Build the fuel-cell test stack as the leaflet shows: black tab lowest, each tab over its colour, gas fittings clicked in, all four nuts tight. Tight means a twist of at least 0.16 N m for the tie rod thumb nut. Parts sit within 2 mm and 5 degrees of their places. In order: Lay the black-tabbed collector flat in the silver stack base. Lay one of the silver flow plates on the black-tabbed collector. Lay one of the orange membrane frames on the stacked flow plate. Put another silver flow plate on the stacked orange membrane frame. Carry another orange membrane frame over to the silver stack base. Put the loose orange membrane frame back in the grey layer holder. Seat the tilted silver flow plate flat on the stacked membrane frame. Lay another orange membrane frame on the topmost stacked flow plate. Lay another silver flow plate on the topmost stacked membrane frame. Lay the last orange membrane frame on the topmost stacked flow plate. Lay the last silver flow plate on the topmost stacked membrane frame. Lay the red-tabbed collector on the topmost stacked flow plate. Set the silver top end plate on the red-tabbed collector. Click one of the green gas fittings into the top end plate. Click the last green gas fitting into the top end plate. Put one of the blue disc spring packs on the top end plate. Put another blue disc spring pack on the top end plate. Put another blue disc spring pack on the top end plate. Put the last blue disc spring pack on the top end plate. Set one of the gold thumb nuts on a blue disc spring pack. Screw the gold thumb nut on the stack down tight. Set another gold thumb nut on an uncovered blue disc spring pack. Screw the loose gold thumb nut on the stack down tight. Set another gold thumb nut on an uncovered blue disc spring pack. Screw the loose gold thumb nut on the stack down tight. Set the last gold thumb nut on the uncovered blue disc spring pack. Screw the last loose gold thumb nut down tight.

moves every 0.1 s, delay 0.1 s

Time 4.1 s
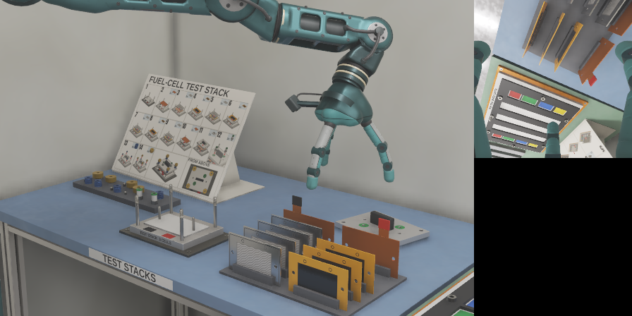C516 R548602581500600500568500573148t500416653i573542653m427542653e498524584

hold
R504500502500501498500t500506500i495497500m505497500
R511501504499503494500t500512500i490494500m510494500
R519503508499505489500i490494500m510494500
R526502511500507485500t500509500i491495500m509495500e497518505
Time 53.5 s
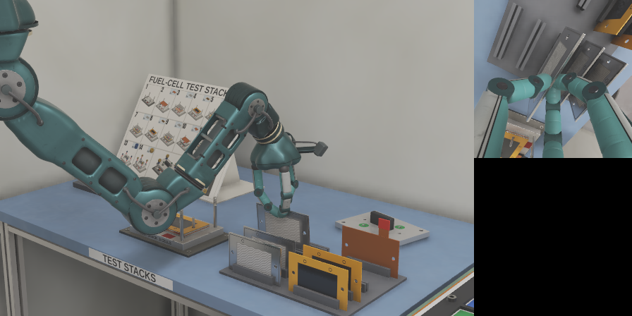C516 R522628614515599497440506421000t500490650i505503652m495503652e460618582

R481479512505489487500
R479489514505489488500
R479495514506489488500
R478499514507490488500
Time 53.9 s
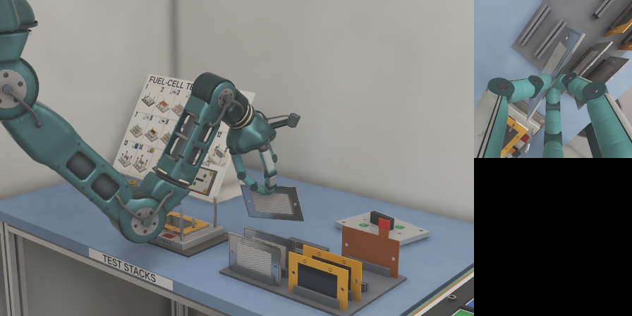C516 R513621620534594509457524413000t500490650i505503652m495503652e453625581

R478501513508491487500
R479501513510492487500
R479501514511492488500
R479501513512493489500
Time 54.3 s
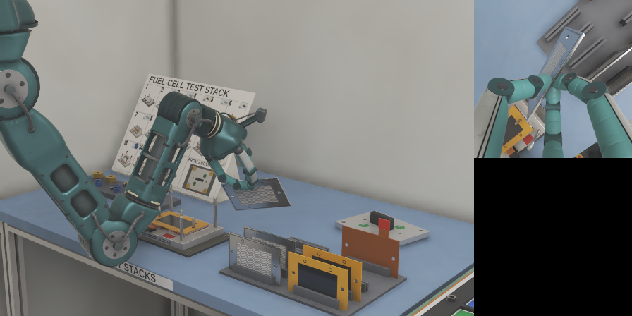C516 R505621625547585525472541413000t500490650i505503652m495503652e442632577

R479502513513495489500
R479501513514496490500
R480501513515497491500
R480501513516498492500
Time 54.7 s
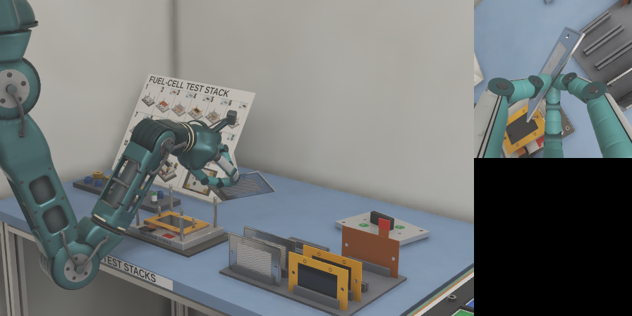C516 R496621632557569545487561422000t500490650i505503652m495503652e426640569

R480501513517499493500
R479501514517499494500
R478502514517500495500
R477502515518501496500
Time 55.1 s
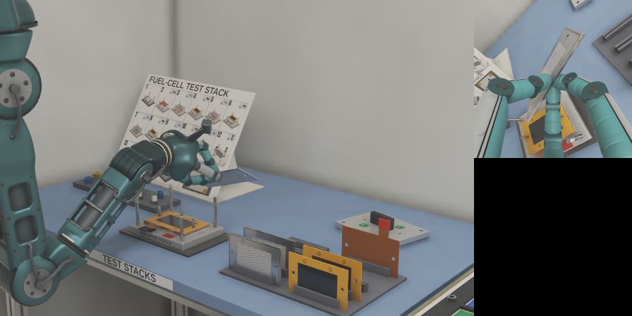C516 R487621638561550561494580440000t500490650i505503652m495503652e410643559

R476501517518501497500
R473501519518500498500
R471501521518500498500
R473506517515501500500
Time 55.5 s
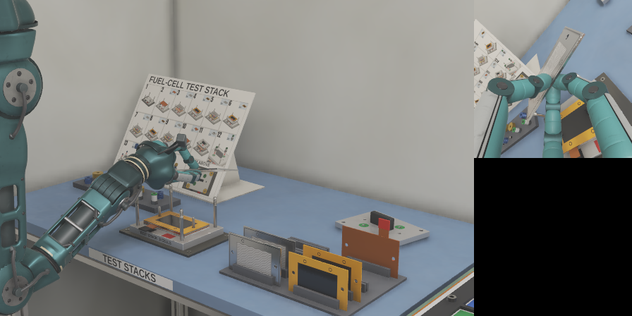C516 R474622647563528572497594466000t500490650i505503652m495503652e400643548

R477511513511502502500
R479513511508503503500
R481519508507504503500
R484533500506507504500
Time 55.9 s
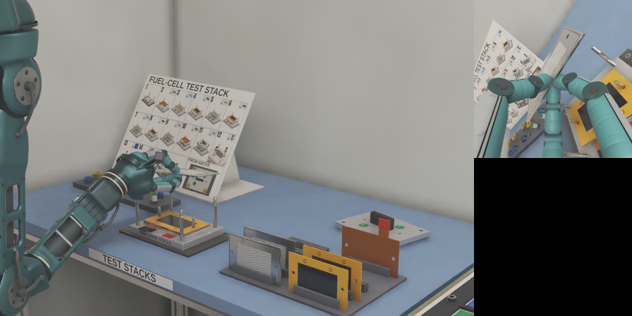C516 R464628651566520573492598480000t500490650i505503652m495503652e401643545

R488542494504509504500
R492537493
R496525495
R499511497
